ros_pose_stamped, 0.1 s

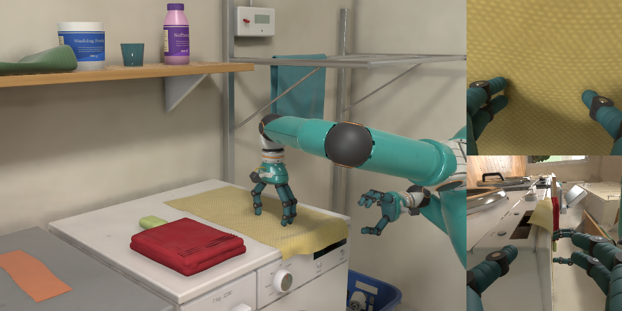R 287 234 845, 17 98 -6, 2 6 100, 61, tips 0 -39 145, 12 39 147, -12 39 147. L 443 444 867, -1 1 -100, 100 -3 -1, 85, tips 0 52 145, 12 -50 147, -12 -50 147. Camera -362 1394 1317, 69 -69 -23, -71 -71 0
right_pose: {position: {x: 0.2866, y: 0.2339, z: 0.8451}, orientation: {x: 0.063, y: 0.726, z: 0.682, w: 0.056}}
right_gripper: {position: 0.0606}
right_thumb: {thumb_x: 0.0000, thumb_y: -0.0392, thumb_z: 0.1455}
right_index: {index_x: 0.0115, index_y: 0.0386, index_z: 0.1467}
right_middle: {middle_x: -0.0115, middle_y: 0.0386, middle_z: 0.1467}
left_pose: {position: {x: 0.4429, y: 0.4438, z: 0.8666}, orientation: {x: -0.718, y: -0.696, z: 0.001, w: 0.006}}
left_gripper: {position: 0.0846}
left_thumb: {thumb_x: 0.0000, thumb_y: 0.0518, thumb_z: 0.1455}
left_index: {index_x: 0.0115, index_y: -0.0498, index_z: 0.1467}
left_middle: {middle_x: -0.0115, middle_y: -0.0499, middle_z: 0.1466}

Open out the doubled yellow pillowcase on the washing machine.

right_pose: {position: {x: 0.2868, y: 0.2340, z: 0.8450}, orientation: {x: 0.063, y: 0.726, z: 0.682, w: 0.056}}
right_gripper: {position: 0.0601}
right_thumb: {thumb_x: 0.0000, thumb_y: -0.0395, thumb_z: 0.1455}
right_index: {index_x: 0.0115, index_y: 0.0389, index_z: 0.1467}
right_middle: {middle_x: -0.0115, middle_y: 0.0389, middle_z: 0.1467}
left_pose: {position: {x: 0.4401, y: 0.4340, z: 0.8636}, orientation: {x: -0.709, y: -0.705, z: 0.001, w: 0.006}}
left_gripper: {position: 0.0837}
left_thumb: {thumb_x: 0.0000, thumb_y: 0.0517, thumb_z: 0.1457}
left_index: {index_x: 0.0115, index_y: -0.0496, index_z: 0.1468}
left_middle: {middle_x: -0.0115, middle_y: -0.0497, middle_z: 0.1473}
